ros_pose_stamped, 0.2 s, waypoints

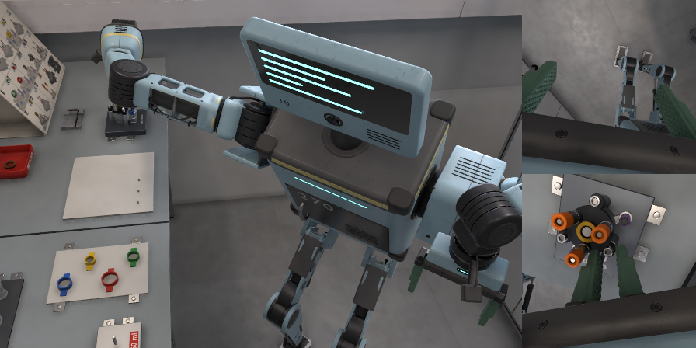R -3 -781 86, 20 3 -98, -36 -93 -10, 17. L 319 292 244, 0 0 -100, 0 -100 0, 110. Base. Camera 909 260 951, -65 -38 -66, -53 85 3
right_pose: {position: {x: -0.0034, y: -0.7809, z: 0.0856}, orientation: {x: -0.977, y: 0.187, z: -0.098, w: 0.034}}
right_gripper: {position: 0.0169}
left_pose: {position: {x: 0.3188, y: 0.2917, z: 0.2439}, orientation: {x: 1.000, y: 0.000, z: 0.000, w: 0.000}}
left_gripper: {position: 0.1100}
base: {forward: 0.0000, left: 0.0000, turn_left: 0.000}

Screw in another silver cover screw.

right_pose: {position: {x: -0.0033, y: -0.7831, z: 0.0852}, orientation: {x: -0.994, y: -0.025, z: -0.102, w: 0.015}}
right_gripper: {position: 0.0237}
left_pose: {position: {x: 0.3187, y: 0.2918, z: 0.2440}, orientation: {x: 1.000, y: 0.000, z: 0.000, w: 0.000}}
base: {forward: 0.0000, left: 0.0001, turn_left: 0.000}
